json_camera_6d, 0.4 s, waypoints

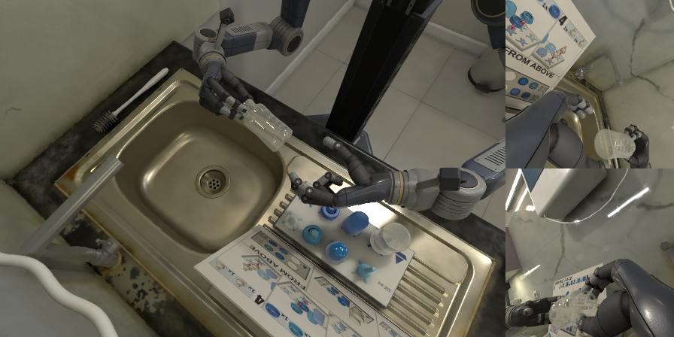R -16 -123 555, 72 68 -13, -52 41 -75, 28, tips 15 24 124, 24 67 125, 6 66 125, -10 43 56, -22 42 51. L 110 -13 505, -70 -65 31, 69 -73 1, 76, tips 15 -1 125, 24 -92 125, 6 -93 125, -10 -40 66, -22 -40 59. Base. Camera 835, -4 -41 -91
{"right": {"position": [-0.016, -0.123, 0.555], "rotation": [0.453, -0.611, -0.650, -0.522, 0.409, -0.748], "gripper": 0.028, "thumb": [0.015, 0.024, 0.124], "index": [0.024, 0.067, 0.125], "middle": [0.006, 0.066, 0.125], "ring": [-0.010, 0.043, 0.056], "little": [-0.022, 0.042, 0.051]}, "left": {"position": [0.110, -0.013, 0.505], "rotation": [-0.217, -0.223, -0.950, 0.686, -0.728, 0.015], "gripper": 0.076, "thumb": [0.015, -0.001, 0.125], "index": [0.024, -0.092, 0.125], "middle": [0.006, -0.093, 0.125], "ring": [-0.010, -0.040, 0.066], "little": [-0.022, -0.040, 0.059]}, "base": [0.000, 0.000, 0.000]}

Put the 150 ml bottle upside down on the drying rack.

{"right": {"position": [-0.017, -0.126, 0.550], "rotation": [0.397, -0.651, -0.647, -0.565, 0.382, -0.731], "gripper": 0.013, "thumb": [0.017, 0.041, 0.119], "index": [0.023, 0.058, 0.122], "middle": [0.006, 0.059, 0.123], "ring": [-0.010, 0.044, 0.056], "little": [-0.022, 0.042, 0.051]}, "left": {"position": [0.095, -0.027, 0.510], "rotation": [-0.194, -0.172, -0.966, 0.669, -0.743, -0.002], "gripper": 0.076, "thumb": [0.015, -0.001, 0.125], "index": [0.024, -0.092, 0.125], "middle": [0.006, -0.093, 0.125], "ring": [-0.010, -0.040, 0.066], "little": [-0.022, -0.040, 0.059]}, "base": [0.000, 0.000, 0.000]}
